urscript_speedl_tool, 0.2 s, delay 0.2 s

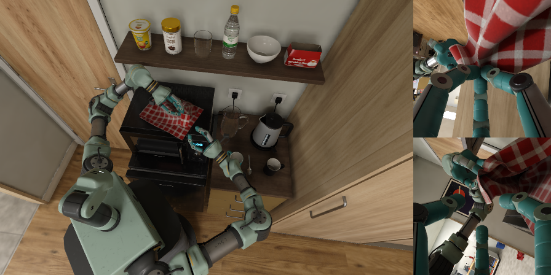R -25 820 517, -72 -26 65, -31 95 4, 49, tips 0 -32 147, 28 16 146, -28 16 146. L -101 783 611, 71 62 -32, -6 51 86, 1, tips 0 7 147, 7 -7 147, -7 -6 147. Camera 1173, 3 86 51, 100 -3 0

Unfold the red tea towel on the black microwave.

speedl(in_tool([-0.001, 0.000, 0.086, 0.00, 0.00, 0.00]), a=5) # right
rq_move(187) # right
set_thumb([0.000, 0.000, 0.000]) # right
set_index([-0.002, -0.003, 0.003]) # right
set_middle([0.002, 0.002, 0.003]) # right
speedl(in_tool([0.000, 0.000, 0.000, 0.00, 0.00, 0.00]), a=5) # left
rq_move(168) # left
set_thumb([0.000, 0.000, 0.000]) # left
set_index([0.000, 0.000, 0.000]) # left
set_middle([0.000, 0.000, 0.000]) # left
